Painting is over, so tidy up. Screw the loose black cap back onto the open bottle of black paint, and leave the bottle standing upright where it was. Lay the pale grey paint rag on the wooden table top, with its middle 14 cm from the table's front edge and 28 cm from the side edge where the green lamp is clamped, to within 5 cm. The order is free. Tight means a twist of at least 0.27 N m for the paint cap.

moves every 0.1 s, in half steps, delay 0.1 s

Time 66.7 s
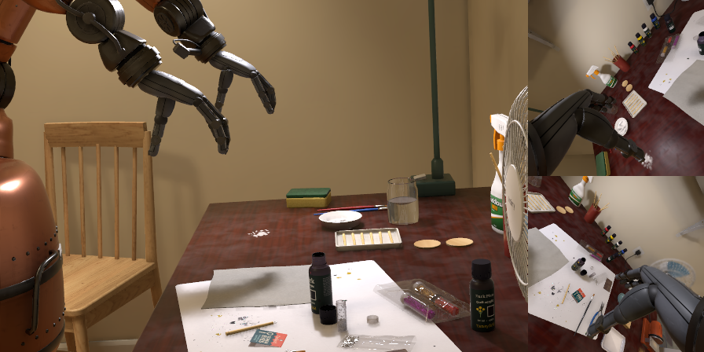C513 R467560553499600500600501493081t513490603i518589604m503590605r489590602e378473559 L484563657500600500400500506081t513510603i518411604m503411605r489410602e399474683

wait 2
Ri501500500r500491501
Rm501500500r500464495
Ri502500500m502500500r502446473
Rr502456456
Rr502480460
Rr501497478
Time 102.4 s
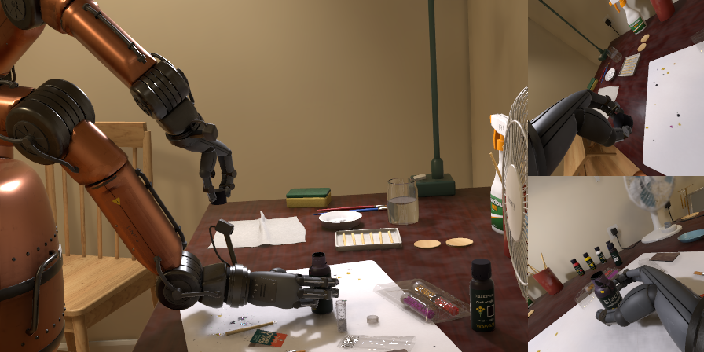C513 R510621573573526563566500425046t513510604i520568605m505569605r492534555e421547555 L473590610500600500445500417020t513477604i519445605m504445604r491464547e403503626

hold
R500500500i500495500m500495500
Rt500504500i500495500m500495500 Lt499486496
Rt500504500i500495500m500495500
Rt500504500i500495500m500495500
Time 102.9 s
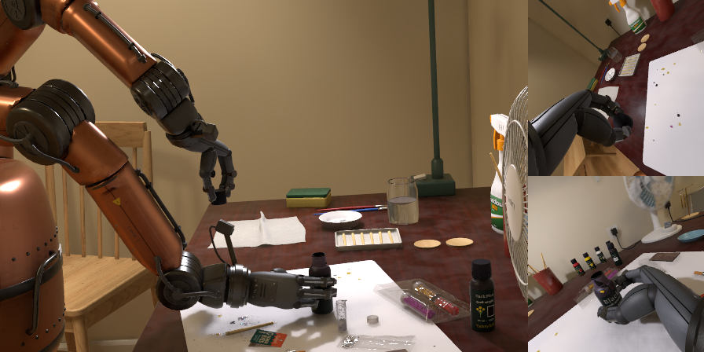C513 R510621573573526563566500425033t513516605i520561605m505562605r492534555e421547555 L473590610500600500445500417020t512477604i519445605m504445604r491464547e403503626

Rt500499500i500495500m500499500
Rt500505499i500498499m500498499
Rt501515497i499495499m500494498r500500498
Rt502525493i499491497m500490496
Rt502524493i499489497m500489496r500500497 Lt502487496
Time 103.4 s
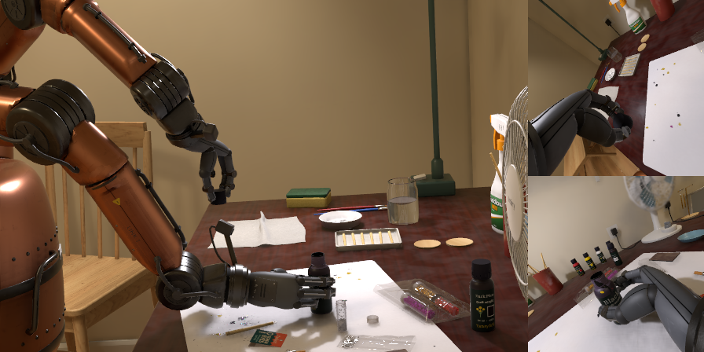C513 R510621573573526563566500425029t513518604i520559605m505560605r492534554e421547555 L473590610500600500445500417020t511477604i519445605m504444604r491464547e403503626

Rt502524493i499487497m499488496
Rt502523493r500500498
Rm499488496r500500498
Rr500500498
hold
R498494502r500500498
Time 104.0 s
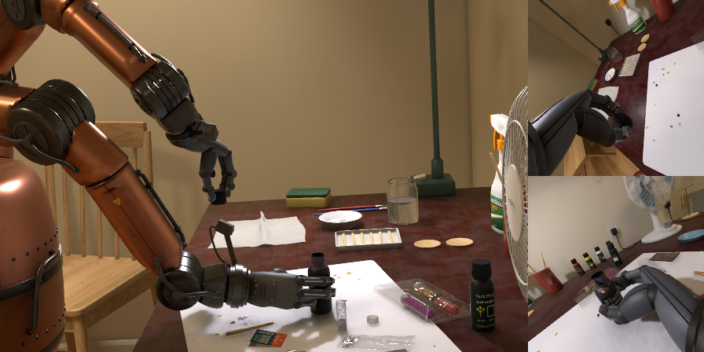C513 R510621573573526563566500425027t513519604i520558605m505559605r492534550e421547555 L473590610500600500445500417020t512477604i519445605m504444604r491464547e403503626

R495488503
R493480507
R488476513r500501498e503470505
R477478523
R465480534
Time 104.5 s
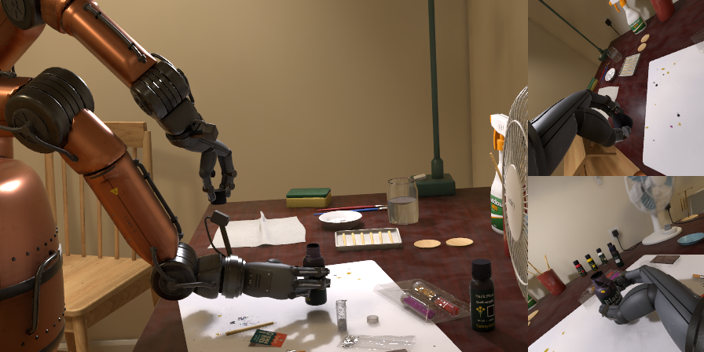C513 R508617575573526563566500425027t513519604i520558605m505559605r492535548e421543555 L473590610500600500445500417020t512477604i519445605m504444604r491464547e403503626

R456488544
R449494551r500501499
R444498557
R442498557
R442500557
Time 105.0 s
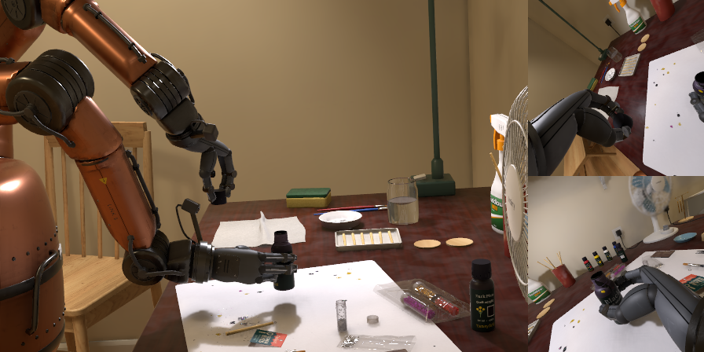C513 R495615588573526563566500424027t513519604i520558605m505559605r492536547e421537557 L473590610500600500445500417020t512477604i519445605m504444604r491464547e403503626

R444500557 L500500500
R444502557 L500504500
R444502555 L500508500
R449506549 L500514500
R458510543 L498520500
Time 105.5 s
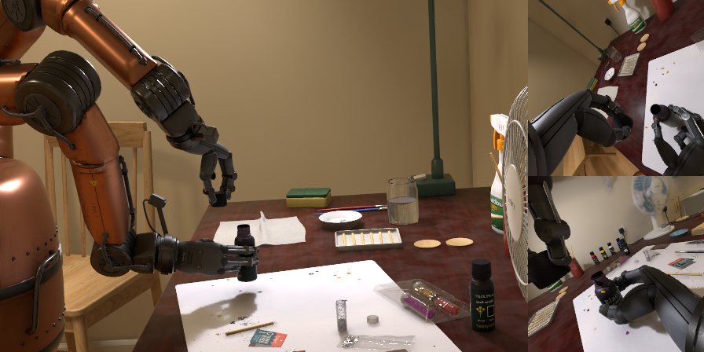C513 R480615603573526563566500424027t513519604i520558605m505559605r492536546e423538560 L473591610500600500445500417020t512477604i519445605m504444604r491464547e403504626

R467514532 L498524502
R475516523 L500522502
R484514516 L500516500
R491510509 L500510500
R497504504 L500504500
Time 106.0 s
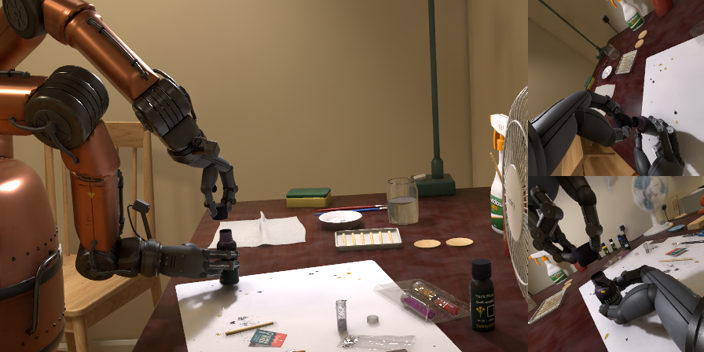C513 R473619610573526563566500425027t513519604i520558605m505559605r492536546e425543564 L473597610500600500445500417020t512477604i519445605m504444604r491464547e404507625

hold
hold
R498498500 Lt502487497i499506498
hold
R500502500
R500506500
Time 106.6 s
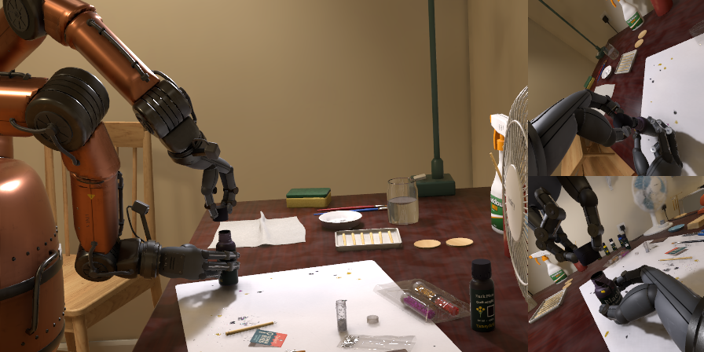C513 R473619611573526564566500425027t513519604i520558605m505559605r492536546e425544564 L473597610500600500445500417020t512477604i519445605m504444604r491464547e404508625

R500508500
R500508500
R500506500
R500498500
R500498500
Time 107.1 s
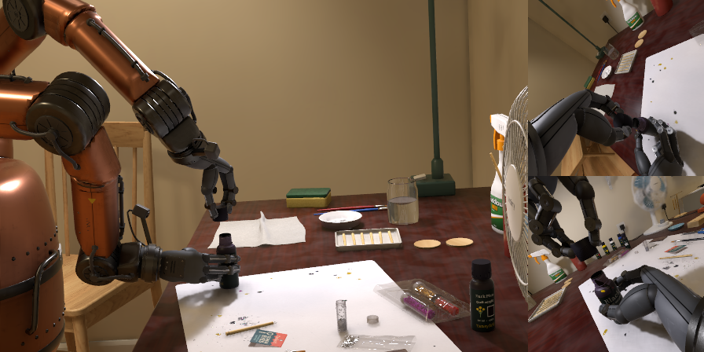C513 R473621611573526564566500425027t513519604i520558605m505559605r492536546e425546565 L473597610500600500445500417020t513477604i519445605m504445604r491464547e404508625

hold
hold
hold
hold
hold
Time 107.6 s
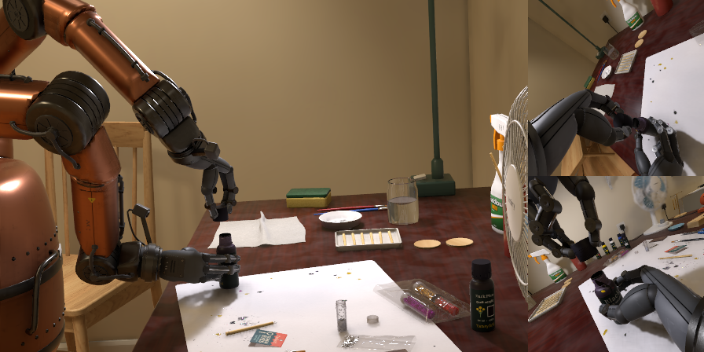C513 R473621611573526564566500425027t513519604i520558605m505559605r492536546e425546564 L473597610500600500445500417020t513477604i519445605m504445604r491464547e404508625

Rt503527491i498486496m500487496
Rt503529489i498485495m500486495
Ri498484495
Rt503529489
hold
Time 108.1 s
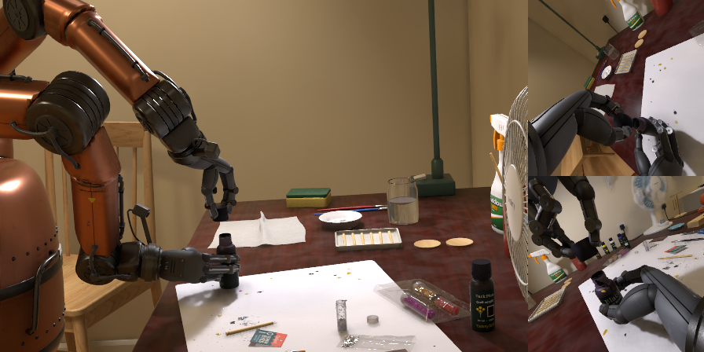C513 R473621611573526564566500425027t513519604i520558605m506559605r492536546e425546564 L473597610500600500445500417020t513477604i519445605m504445604r491464547e404508625

hold
hold
hold
hold
hold
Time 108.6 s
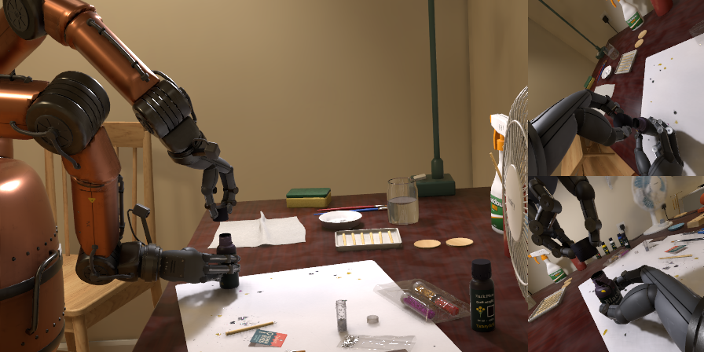C513 R473621611573526564566500425027t513519604i520558605m506559605r492536546e425546564 L473597610500600500445500417020t513477604i519445605m504445604r491464547e404508625

hold
hold
hold
hold
hold
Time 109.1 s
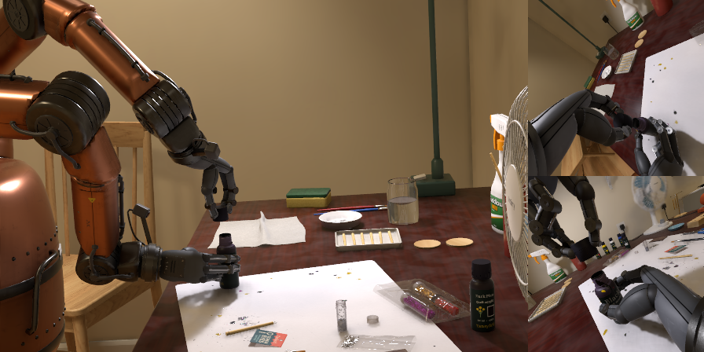C513 R473621611573526564566500425027t513519604i520558605m506559605r492536546e425546564 L473597610500600500445500417020t513477604i519445605m504445604r491464547e404508625

hold
hold
hold
Lt500487496m501507497
hold
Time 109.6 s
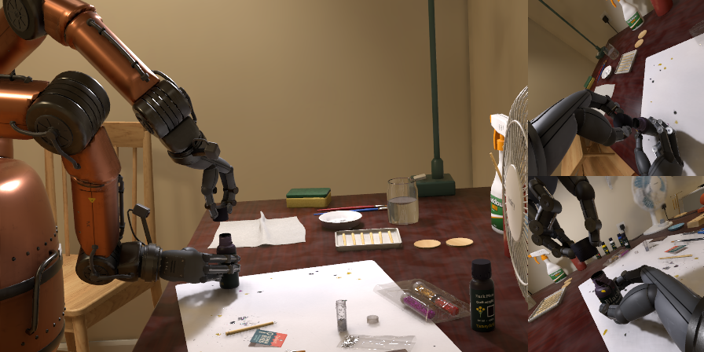C513 R473621611573526564566500425027t513519604i520558605m506559605r492536546e425546564 L473597610500600500445500417020t513477604i519445605m504445604r491464547e404508625

hold
hold
hold
hold
hold
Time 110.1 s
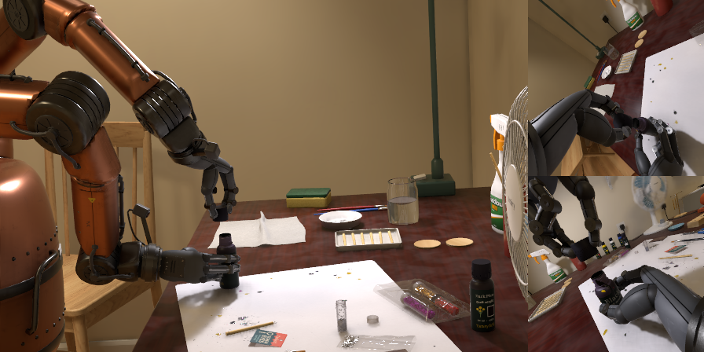C513 R473621611573526564566500425027t513519604i520558605m506559605r492536546e425546564 L473597610500600500445500417020t512478604i519445604m505445604r491464547e404508625

hold
hold
hold
hold
hold
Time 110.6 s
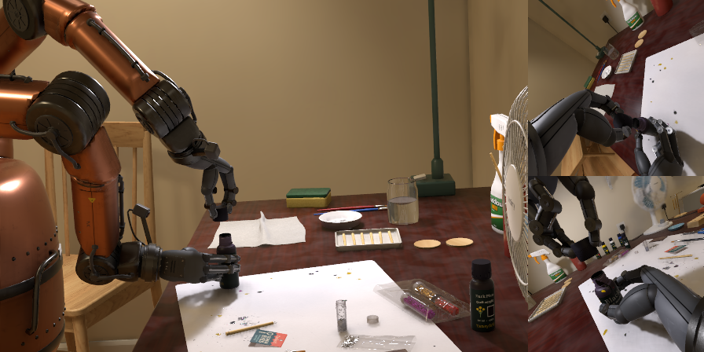C513 R473621611573526564566500425027t513519604i520558605m506559605r492536546e425546564 L473597610500600500445500417020t512478604i519445604m505445604r491464547e404508625

hold
hold
hold
Lt502486496
hold
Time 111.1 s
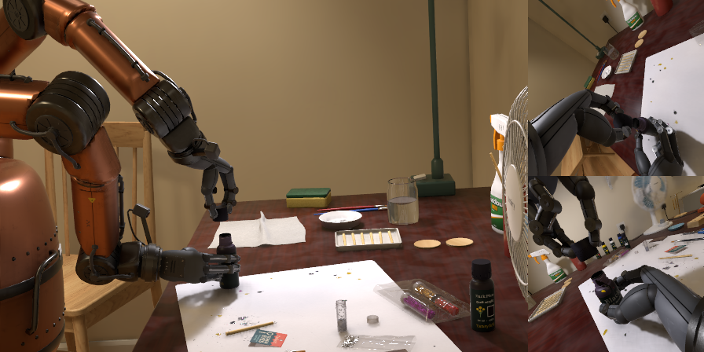C513 R473621611573526564566500425027t513519604i520558605m506559605r492536546e425546564 L473597610500600500445500417020t512478604i519445604m505445604r491464547e404508625

hold
hold
hold
hold
hold
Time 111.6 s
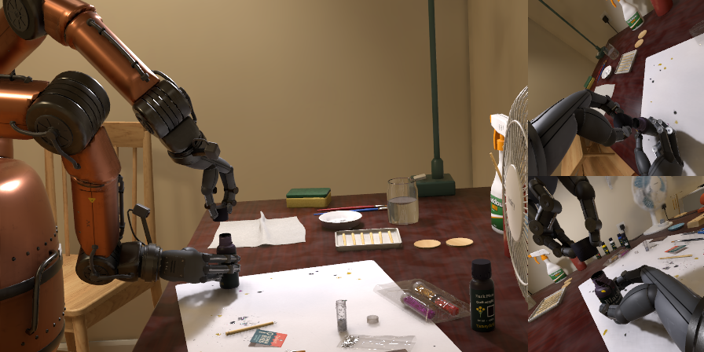C513 R473621611573526564566500425027t513519604i520558605m506559605r492536546e425546564 L473597610500600500445500417020t513478604i519445604m505445604r491464547e404508625

hold
hold
hold
hold
hold
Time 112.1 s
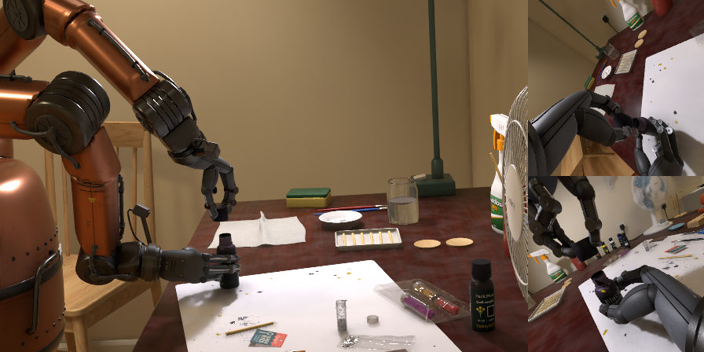C513 R473621611573526564566500425027t513519604i520558605m506559605r492536546e425546564 L473597610500600500445500417020t513478604i519445604m505445604r491464547e404508625

hold
hold
hold
hold
hold
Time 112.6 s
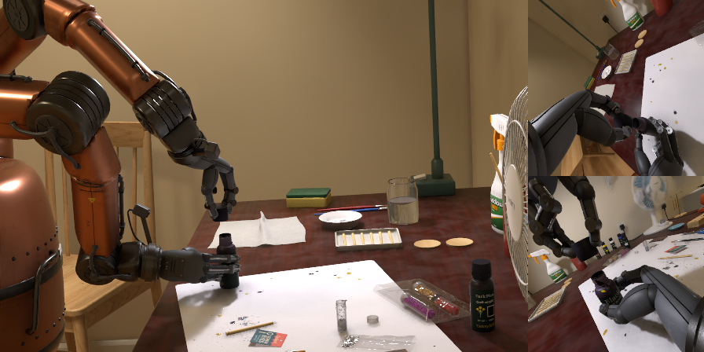C513 R473621611573526564566500425027t513519604i520558605m506559605r492536546e425546564 L473597610500600500445500417020t513478604i519445604m505445604r491464547e404508625

hold
Rt504529490m498485495
hold
hold
hold
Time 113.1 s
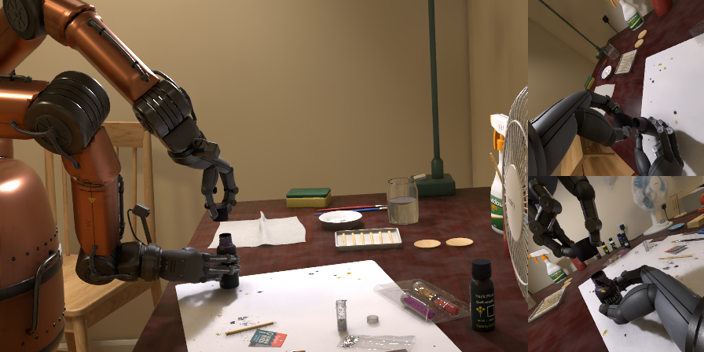C513 R473621611573526564566500425027t513519604i520558605m504559605r492536546e425546564 L473597610500600500445500417020t513478604i519445604m505445604r491464547e404508625

L502506502
L504514503
L505522505
L505524507
L503520505
